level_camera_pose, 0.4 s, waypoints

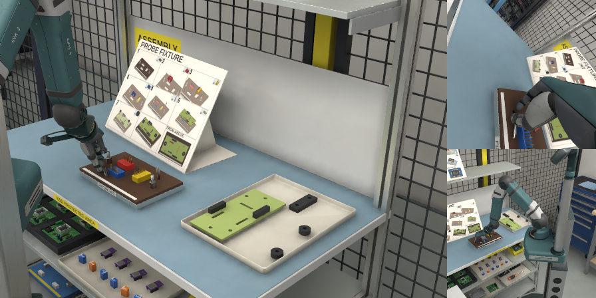R -315 717 1421, 23 97 5, 1 -6 100, 5, tips 16 32 124, 16 59 126, 7 45 63. Base. Camera 1608, 1 42 91, 100 -1 0
R421679605523597505501494600005t500500500i500500500m500500500 B500500500

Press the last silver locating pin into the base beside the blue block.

R422676605515599504513494599012t499496501i499508500m500499506
